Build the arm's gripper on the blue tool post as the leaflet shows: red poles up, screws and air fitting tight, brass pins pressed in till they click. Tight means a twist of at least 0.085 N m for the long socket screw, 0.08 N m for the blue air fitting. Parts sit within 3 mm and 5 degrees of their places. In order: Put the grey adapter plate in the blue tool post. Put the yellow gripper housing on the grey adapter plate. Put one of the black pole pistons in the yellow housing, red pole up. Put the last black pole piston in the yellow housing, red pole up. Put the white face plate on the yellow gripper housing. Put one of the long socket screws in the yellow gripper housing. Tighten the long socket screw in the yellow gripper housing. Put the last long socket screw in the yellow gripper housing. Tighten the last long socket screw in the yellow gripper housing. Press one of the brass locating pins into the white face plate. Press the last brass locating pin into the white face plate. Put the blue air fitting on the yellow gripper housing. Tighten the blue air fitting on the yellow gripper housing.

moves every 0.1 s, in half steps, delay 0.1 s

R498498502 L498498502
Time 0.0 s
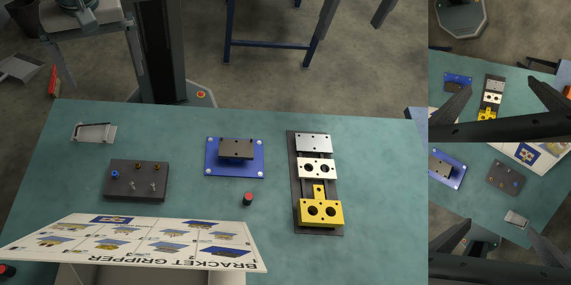C559 R445625367500600500405500469128e367588360 L575612393500600501595500531128e610581461

B504504500
B513513500
B523522500
B528527500
B525524500
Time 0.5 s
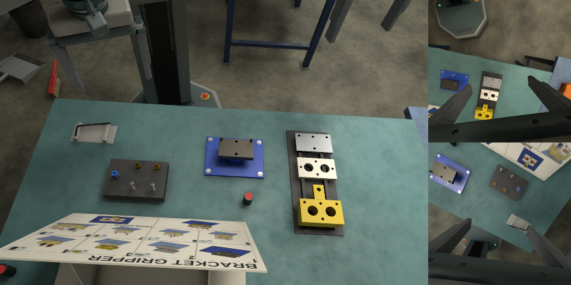C559 R453625363500600500405501469128e373588356 L582611389501600500595499531128e616581458

B515514500
hold
hold
hold
hold
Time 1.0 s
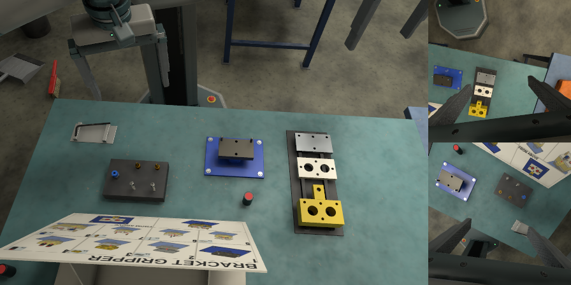C559 R459625360500600500405500469128e381588352 L589611386501600500595499531128e625580454

hold
hold
hold
hold
hold
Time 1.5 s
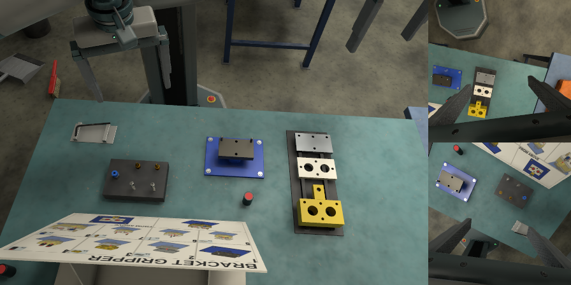C559 R461625359500600500405500469128e382588352 L590612385500600501595500531128e625581454

hold
hold
hold
R498500500500500500460 L498500502500500500488
R499508492500506500460e496494502 L494512499500504500500e500498500
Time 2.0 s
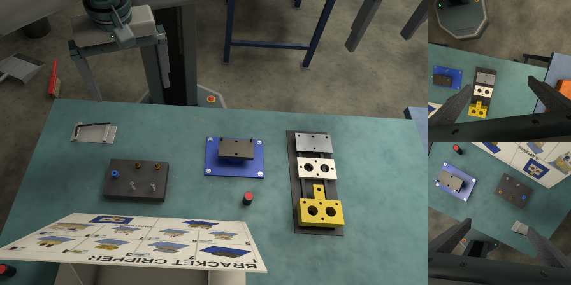C559 R460625359500600500405500469126e382588352 L590612385500600501595500531128e624581454

R500522478500512500460e488484505 L487530491500508500500e498494498
R503542453500518500460e483474510 L480560480500514500500e498486498
R503562433500522500466e481474510 L475586470500516500500e498488498
R504578421500524498500e490496503 L472606465498518500500e495506486
R506588415498524498500e500524498 L468614461498518500500e493528471
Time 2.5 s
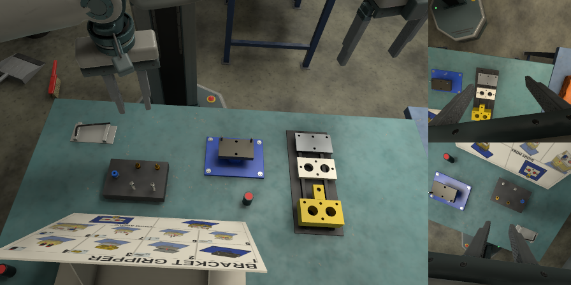C559 R461633351499600501402500479042e379584353 L587623382500600501597499524116e624579454

R507592413498524498500e509544491 L466620459498516500500e490544463
R508594415498524498500e513552491 L466620459500516500500
R507590425498522498500e519550490 L468620461498516500500
R504580439498520500500 L468620461498518500500
R504562457498516500500 L468622463498516500500
